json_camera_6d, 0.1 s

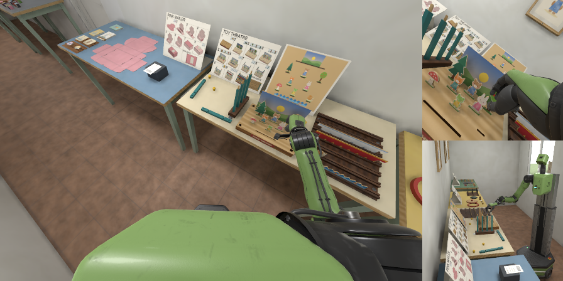R 381 -67 708, 16 16 97, 33 -94 9, 17, tips 16 43 123, 21 77 126, 4 74 126, -9 33 67. Base. Camera 1502, 0 -51 -86
{"arm": {"position": [0.381, -0.067, 0.708], "rotation": [-0.929, -0.308, 0.207, 0.332, -0.939, 0.095], "gripper": 0.017, "thumb": [0.016, 0.043, 0.123], "index": [0.021, 0.077, 0.126], "middle": [0.004, 0.074, 0.126], "ring": [-0.009, 0.033, 0.067]}, "base": [0.000, 0.000, 0.000]}

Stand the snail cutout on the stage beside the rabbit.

{"arm": {"position": [0.428, -0.038, 0.708], "rotation": [-0.925, -0.305, 0.228, 0.329, -0.941, 0.075], "gripper": 0.018, "thumb": [0.016, 0.043, 0.123], "index": [0.021, 0.078, 0.126], "middle": [0.004, 0.074, 0.126], "ring": [-0.009, 0.033, 0.067]}, "base": [0.000, 0.000, 0.000]}
